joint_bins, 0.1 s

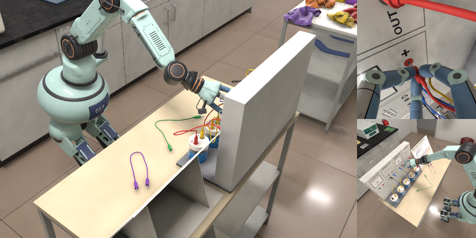R joints 12 28 93 114 31 101, 716 -44 219, 87 28 -42, -49 65 -59, 9, tips 0 -10 143, 12 6 144, -12 7 144. Torso joints 205. Base. Camera 1028 -1092 984, -37 70 -61, 88 48 2

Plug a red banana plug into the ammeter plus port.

128 128 127 126 128 130 0 128 128 128 128 128 128 128 128 128 128 128 128 128
